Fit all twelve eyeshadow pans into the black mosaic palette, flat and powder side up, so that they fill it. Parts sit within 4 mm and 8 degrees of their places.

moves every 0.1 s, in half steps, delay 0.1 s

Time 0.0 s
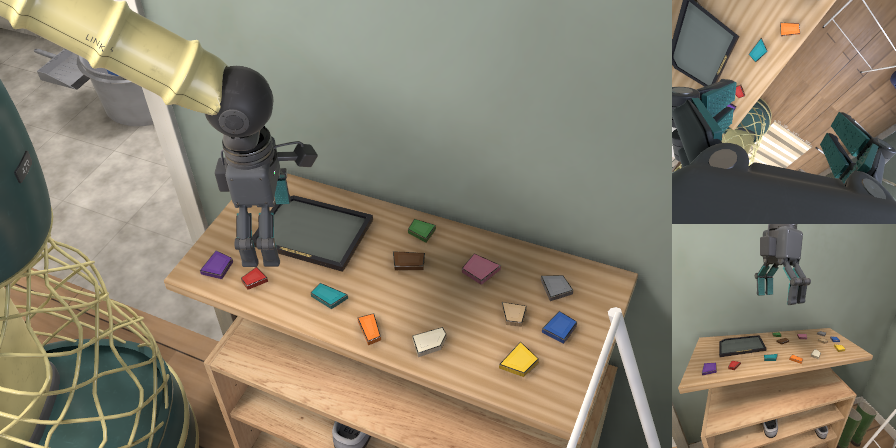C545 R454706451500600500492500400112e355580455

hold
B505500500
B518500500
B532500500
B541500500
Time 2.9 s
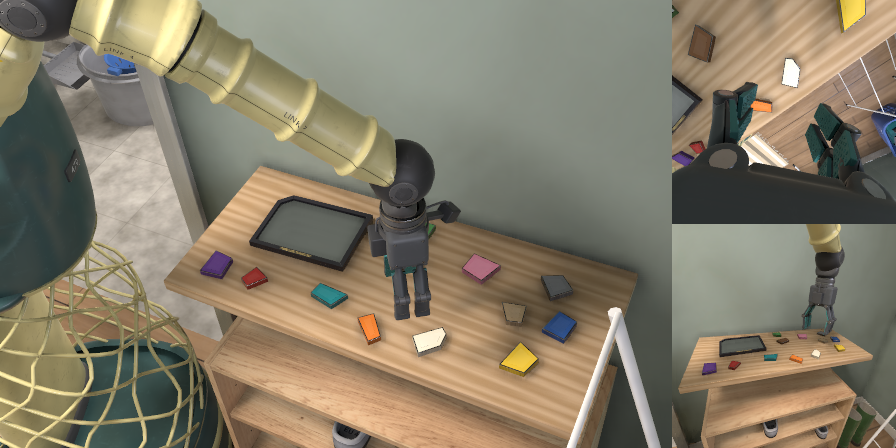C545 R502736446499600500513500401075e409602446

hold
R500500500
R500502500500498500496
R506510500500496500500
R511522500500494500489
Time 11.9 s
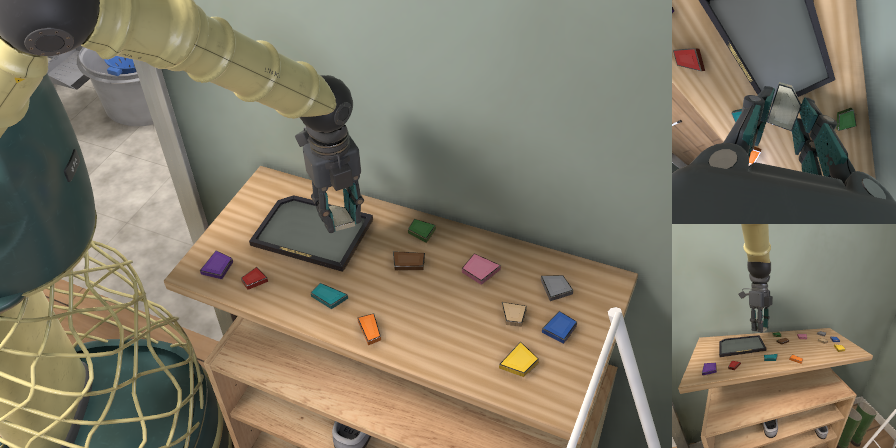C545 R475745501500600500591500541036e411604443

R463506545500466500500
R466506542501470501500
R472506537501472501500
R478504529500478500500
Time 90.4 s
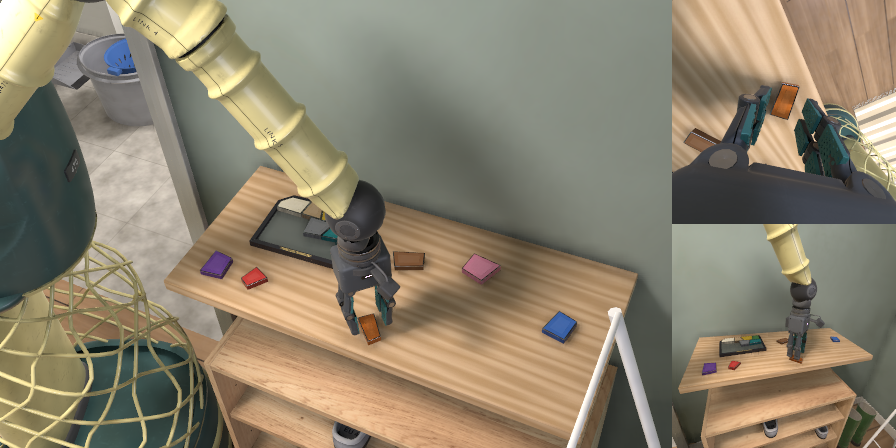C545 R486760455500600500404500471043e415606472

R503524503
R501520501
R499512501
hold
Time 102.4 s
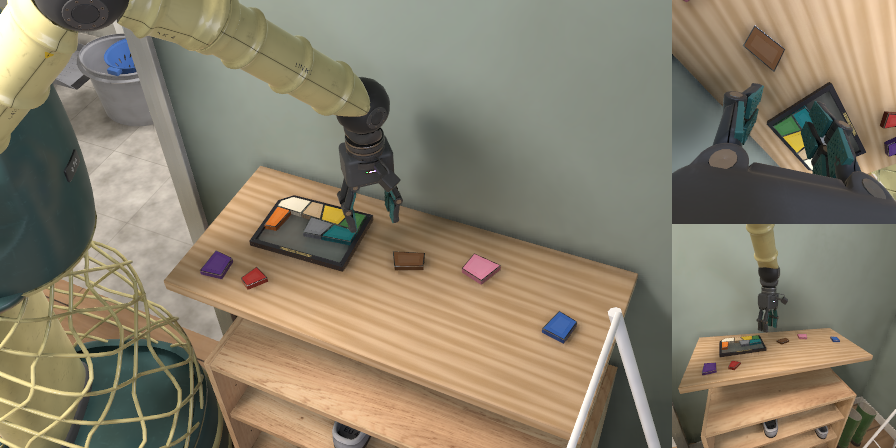C545 R492749501500600500404500473062e417608458

R579510465499466499500
R581514467500464500500e540560458
R581518467501464499500
R582524462500464497500
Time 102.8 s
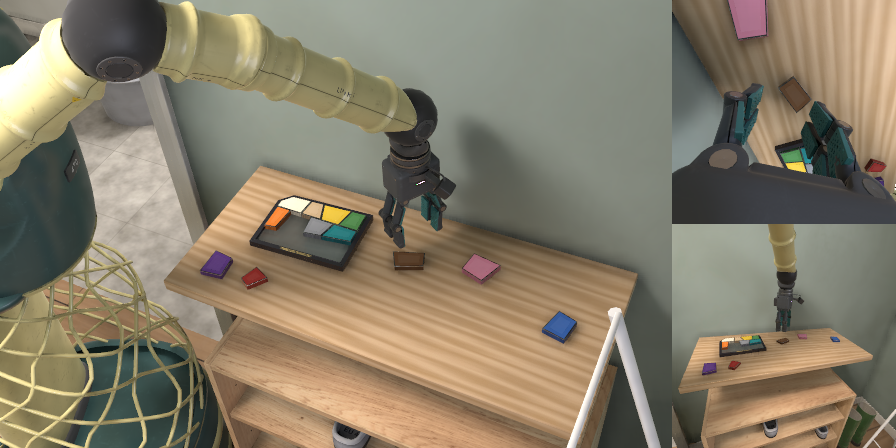C545 R510751494499600500414499449062e426620448

R579526465500466497500
R571524470499470499500e535566479
R561522474499474499500
R545518481500480497500
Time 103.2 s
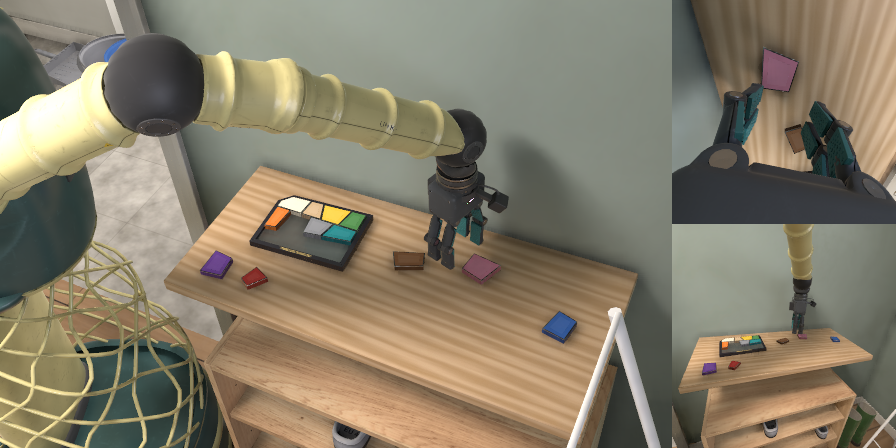C545 R527756486499600500430499429062e434635442

R532514487500486497500
R516506496499492499500
hold
hold
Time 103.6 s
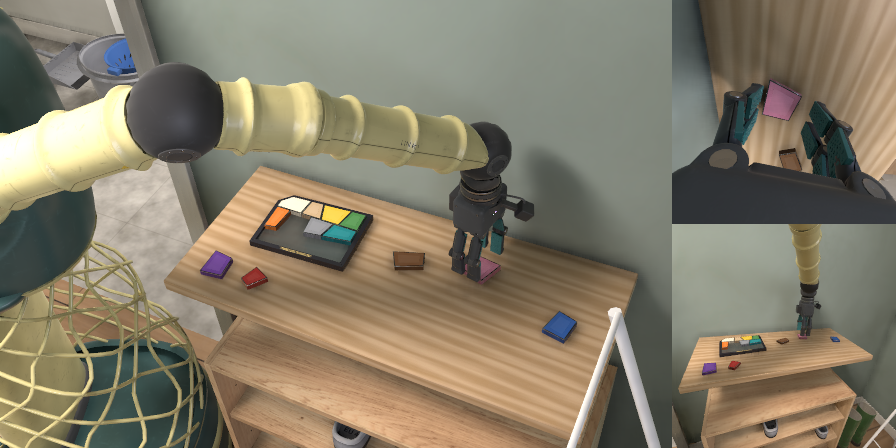C545 R534760482500600500438500421062e438643441

R500498500501500499500
hold
hold
hold
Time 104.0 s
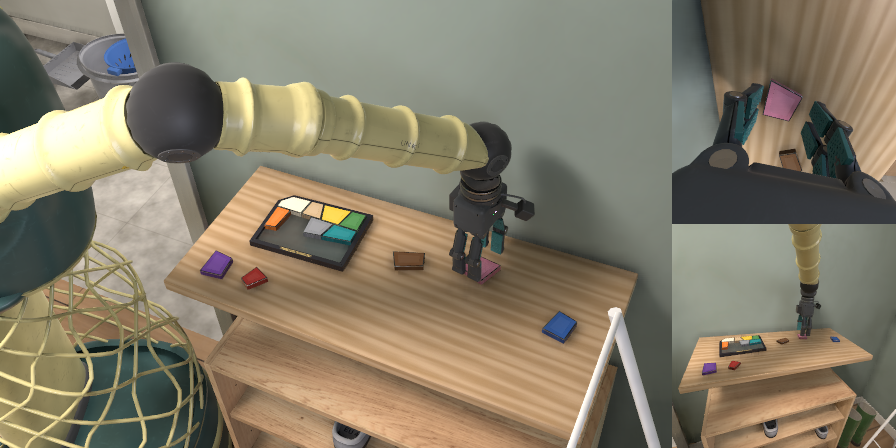C545 R534759482500600500439500421062e438642440

hold
R499498501
R499498501
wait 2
R501502501
R501506501
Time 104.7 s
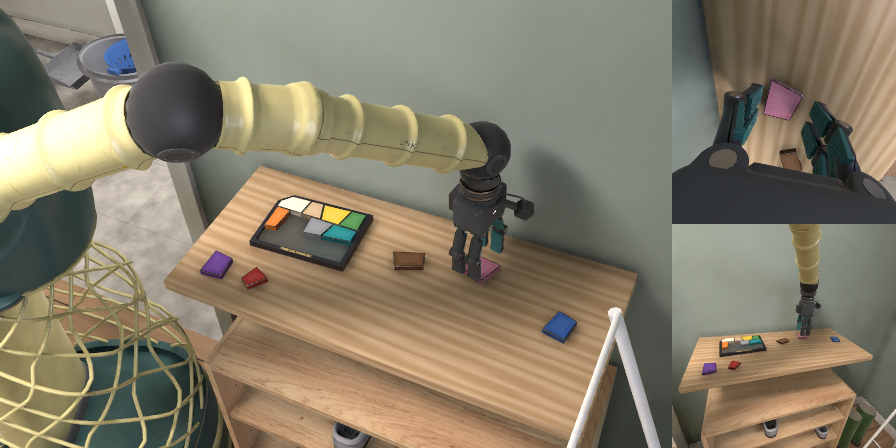C545 R534759483500600500439500421062e438642440

R503512500
R503516500
R501518501
R500518503
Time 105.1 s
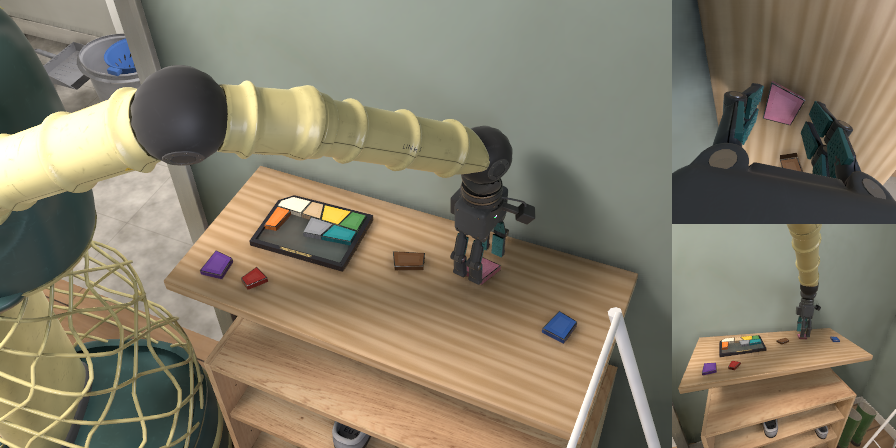C545 R535762483500600500439500421062e439644441

R500512500
R500508500
hold
hold
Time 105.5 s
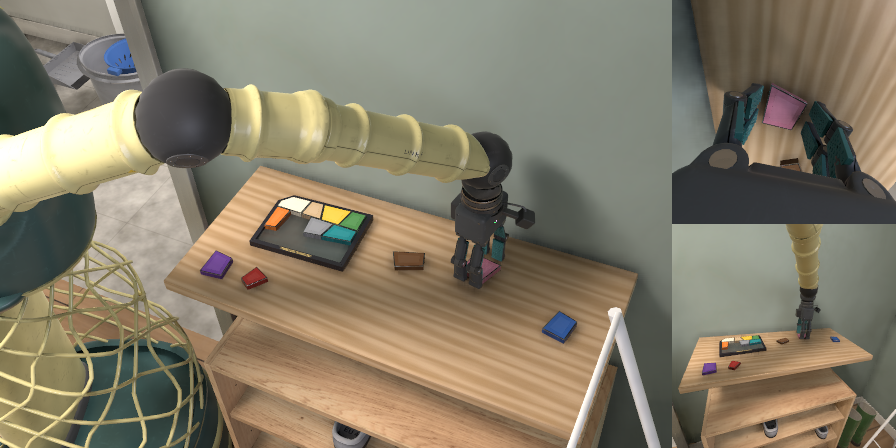C545 R535765483500600500439500421062e439645442

R500498500500500500490
hold
hold
hold
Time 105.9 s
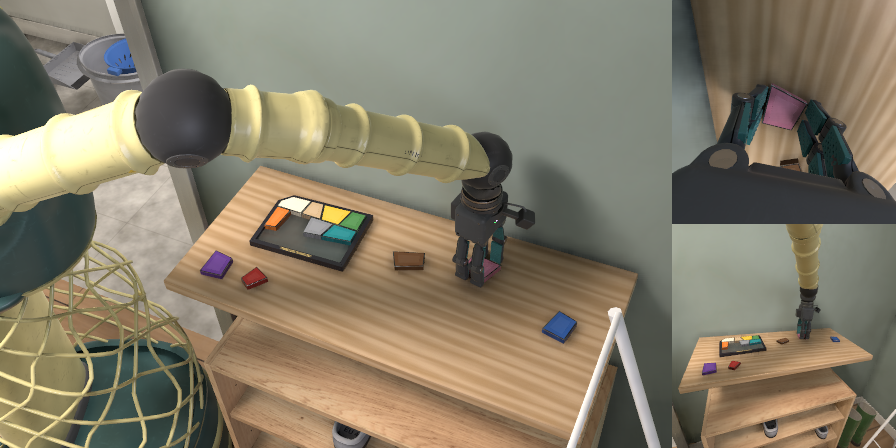C545 R535765483500600500439500421052e439646442

R499500501500500500492
hold
hold
R500500500
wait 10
R496484501500496500500
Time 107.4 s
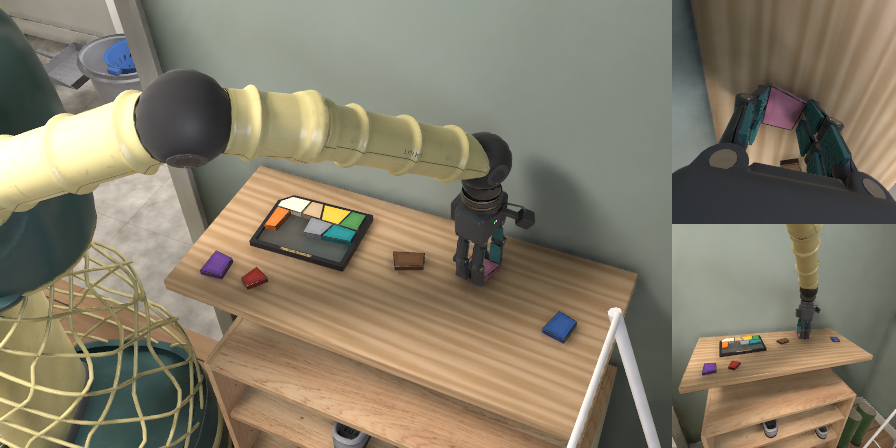C545 R535765483500600500439500421048e439646442

R490466504500490500500
R480460508500478500500e485476484
R470468511500468500500
R468478513500464500500
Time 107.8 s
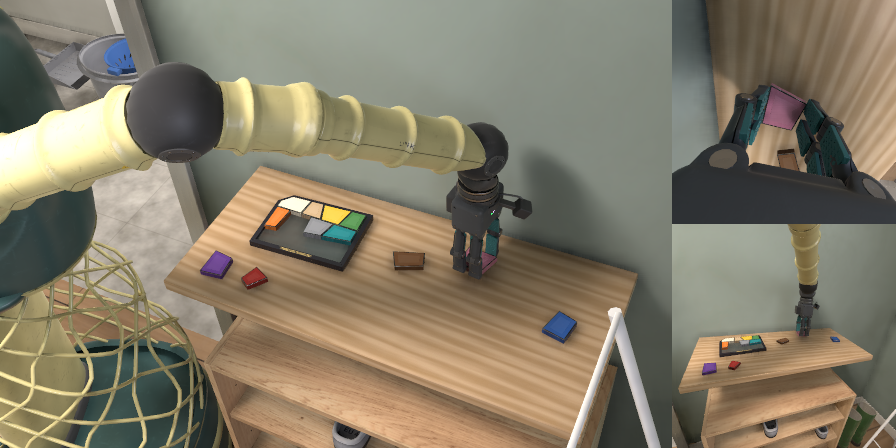C545 R532759484500600500446500416048e437642440

R468482513499462501500
R470482514499462501500e488488478
R470482514500464500500
R470488511501464501500
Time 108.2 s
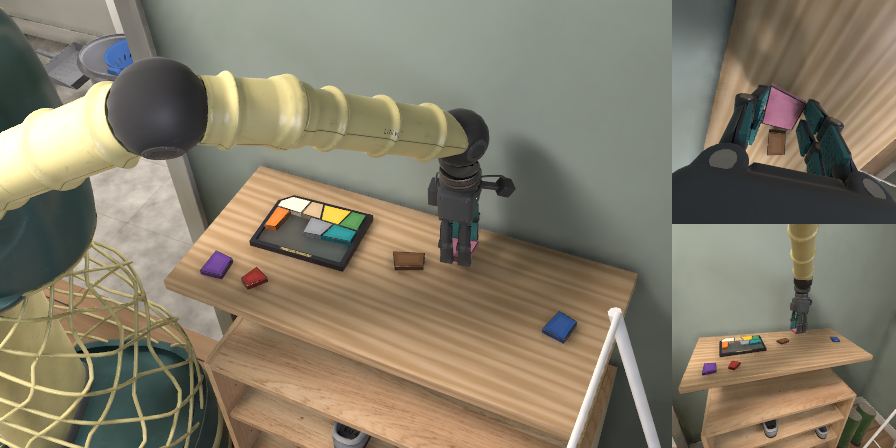C545 R526755487501600500471500404048e434637436

R470490511501462501500
R468490513500462500500
R468490516500464500500
R470490514499464501500
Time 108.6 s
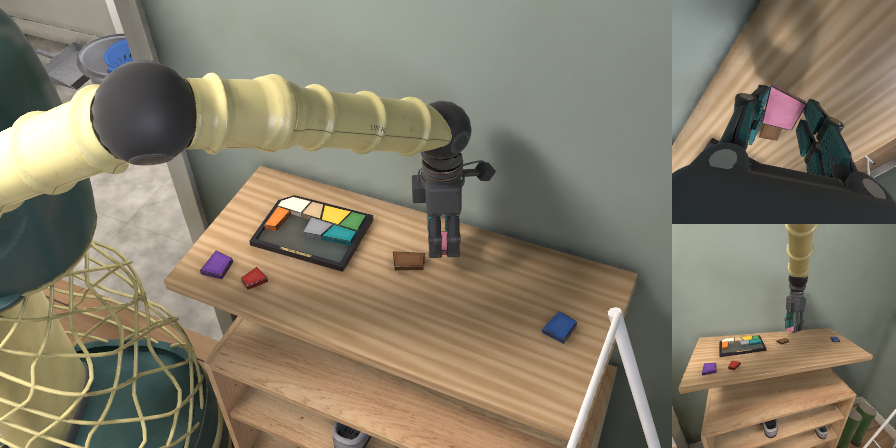C545 R519753489500600500499500400048e431635432

R470494511499464501500e492500480
R470496511501462501500
R470494511501462501500
R468494513500464500500
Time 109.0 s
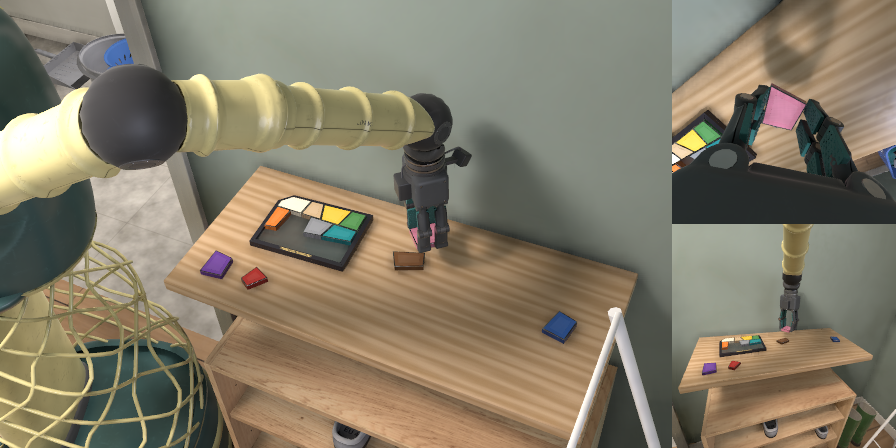C545 R512751492500600500527500404048e429634428

R468494513500464500500
R468494513500464500500
R470496511500462500500e494502481
R471498513500462500500
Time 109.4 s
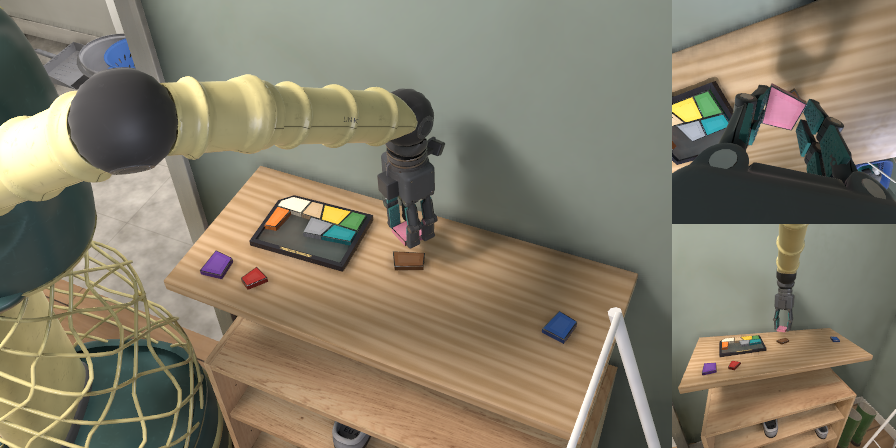C545 R505750494500600500552500415048e427632425

R471498513500464500500
R468498513500464500500
R468498513500464503500e496506484
R468500513500462503500
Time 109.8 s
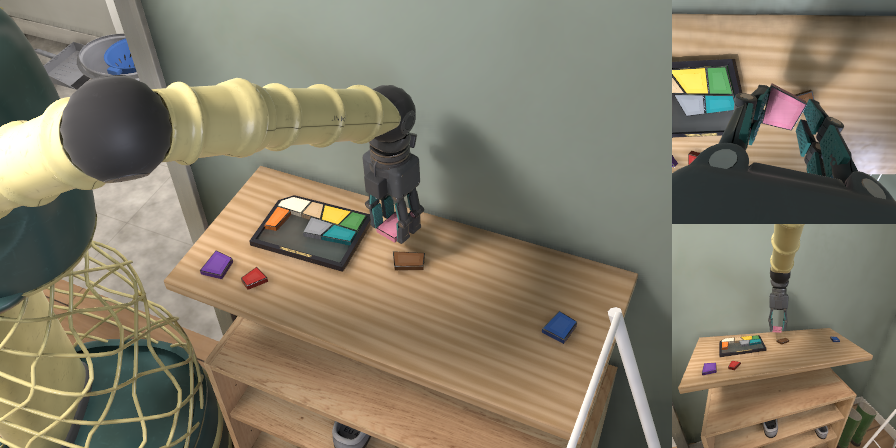C545 R499750497501600500574499433048e426632422

R473502512500466500500
R483500508500480500500
R493498504
hold
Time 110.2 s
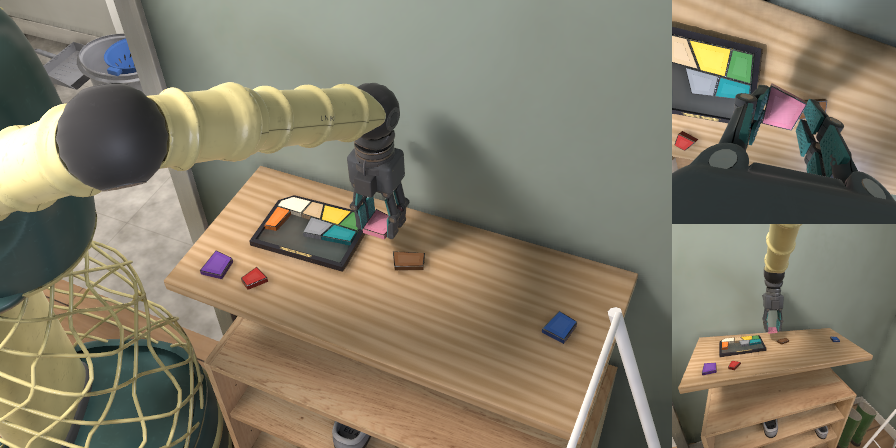C545 R493750499500600500587500452048e425633419

R500500500500500500500
R499498501500496500500
R487498507500484500500
R474500510500470500500e498506489
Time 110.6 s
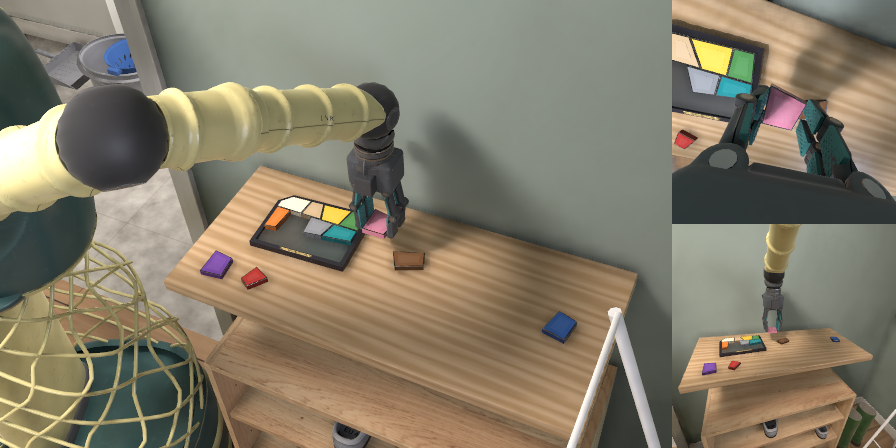C545 R493750500500600500588500453048e425633419

R468500513500464500500
R468500513500464500500
R470500514500464500500
R471500513500462500500e499508487
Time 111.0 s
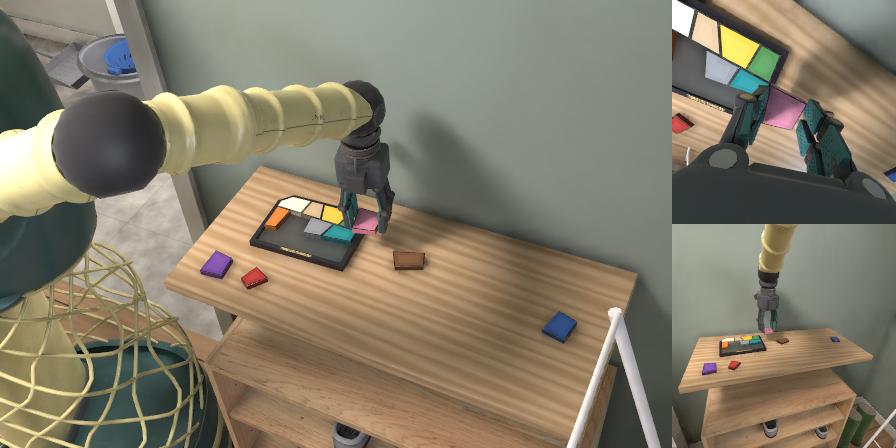C545 R487750502500600500597500476048e425634417

R471502513500462500500
R471502513501464501500
R470502514501464501500
R468502513500462500500e499508490
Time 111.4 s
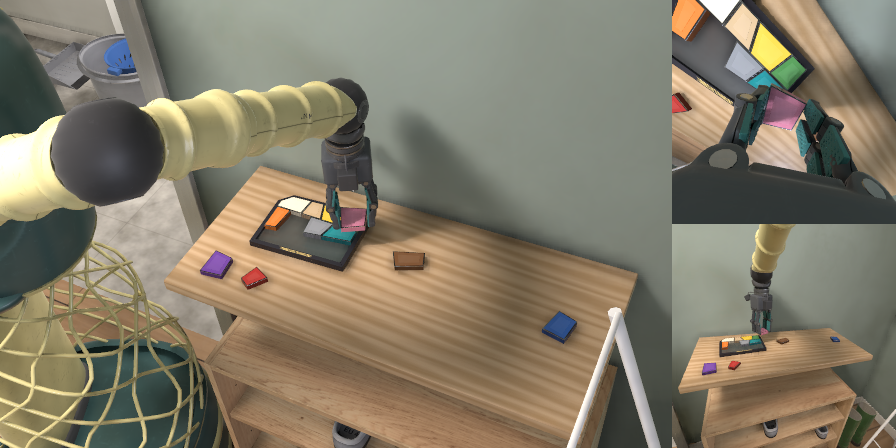C545 R481750505500600500600500504048e424635415

R468504513500462500500
R471504513500464500500
R471504513500464500500e503510494
R468506513500462500500
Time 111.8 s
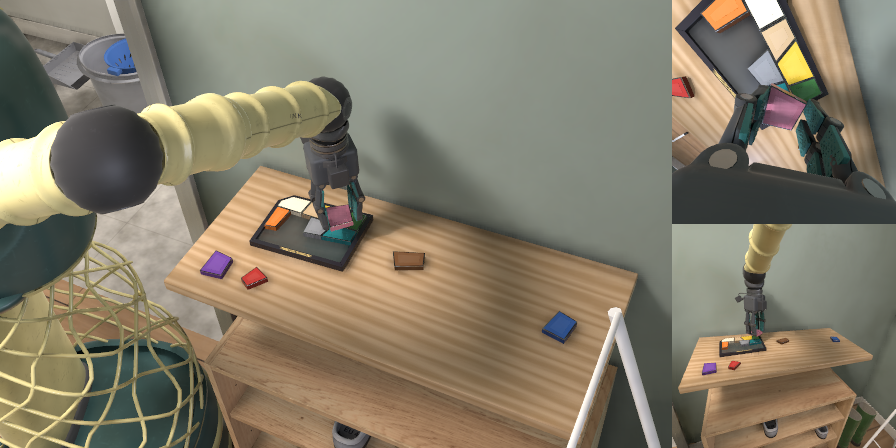C545 R474751507500600500595500532048e424636414

R468506513500462500500
R470506511500464500500
R468506513500464500500e503510494
R468508513500464500500
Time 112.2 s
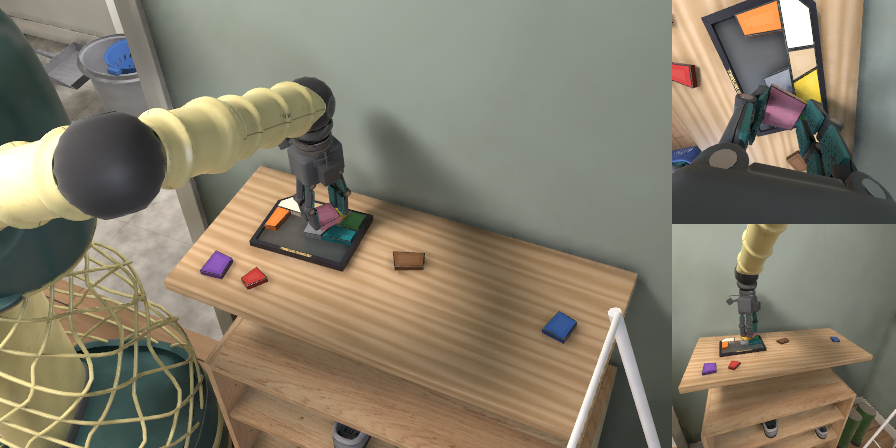C545 R468752510500600500582500557048e425637413

R470508511500464500500
R468510513500462503500
R467510514500462503500e507514499
R468512513500464500500
